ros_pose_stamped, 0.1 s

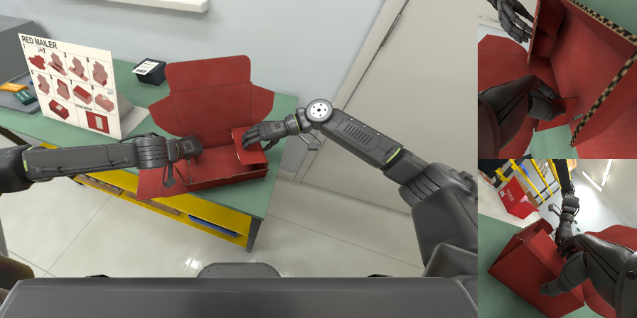R 487 -55 841, 8 46 -88, -22 87 44, 66, tips 13 1 104, 18 81 103, 3 78 104, -10 79 102, -23 80 90. L 484 155 805, 44 27 -86, -49 87 3, 0, tips 13 -34 104, 18 -44 106, 3 -43 105, -10 -42 102, -22 -41 91. Base. Head 0 54. Camera 125 -1 1283, 58 0 -81, 0 -100 0
right_pose: {position: {x: 0.4867, y: -0.0553, z: 0.8409}, orientation: {x: -0.101, y: 0.965, z: 0.234, w: 0.065}}
right_gripper: {position: 0.0661}
right_thumb: {thumb_x: 0.0127, thumb_y: 0.0005, thumb_z: 0.1044}
right_index: {index_x: 0.0180, index_y: 0.0807, index_z: 0.1025}
right_middle: {middle_x: 0.0031, middle_y: 0.0778, middle_z: 0.1039}
right_ring: {ring_x: -0.0105, ring_y: 0.0793, ring_z: 0.1020}
right_little: {little_x: -0.0232, little_y: 0.0800, little_z: 0.0898}
left_pose: {position: {x: 0.4840, y: 0.1554, z: 0.8047}, orientation: {x: -0.239, y: 0.934, z: 0.081, w: 0.254}}
left_gripper: {position: 0.0000}
left_thumb: {thumb_x: 0.0127, thumb_y: -0.0341, thumb_z: 0.1043}
left_index: {index_x: 0.0181, index_y: -0.0437, index_z: 0.1056}
left_middle: {middle_x: 0.0030, middle_y: -0.0433, middle_z: 0.1055}
left_ring: {ring_x: -0.0098, ring_y: -0.0424, ring_z: 0.1018}
left_little: {little_x: -0.0221, little_y: -0.0411, little_z: 0.0908}
base: {forward: 0.0000, left: 0.0000, turn_left: 0.000}
head: {pan: -0.001, tilt: 0.949}

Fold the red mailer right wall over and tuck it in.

right_pose: {position: {x: 0.4860, y: -0.0535, z: 0.8354}, orientation: {x: -0.102, y: 0.966, z: 0.228, w: 0.065}}
right_gripper: {position: 0.0660}
right_thumb: {thumb_x: 0.0129, thumb_y: 0.0002, thumb_z: 0.1044}
right_index: {index_x: 0.0178, index_y: 0.0791, index_z: 0.1043}
right_middle: {middle_x: 0.0036, middle_y: 0.0787, middle_z: 0.1055}
right_ring: {ring_x: -0.0105, ring_y: 0.0791, ring_z: 0.1020}
right_little: {little_x: -0.0232, little_y: 0.0802, little_z: 0.0898}
left_pose: {position: {x: 0.4841, y: 0.1552, z: 0.8038}, orientation: {x: -0.239, y: 0.934, z: 0.081, w: 0.254}}
left_gripper: {position: 0.0005}
left_thumb: {thumb_x: 0.0166, thumb_y: -0.0681, thumb_z: 0.0843}
left_index: {index_x: 0.0152, index_y: -0.0191, index_z: 0.0909}
left_middle: {middle_x: 0.0035, middle_y: -0.0382, middle_z: 0.1032}
left_ring: {ring_x: -0.0094, ring_y: -0.0408, ring_z: 0.1013}
left_little: {little_x: -0.0216, little_y: -0.0406, little_z: 0.0906}
head: {pan: -0.003, tilt: 0.948}
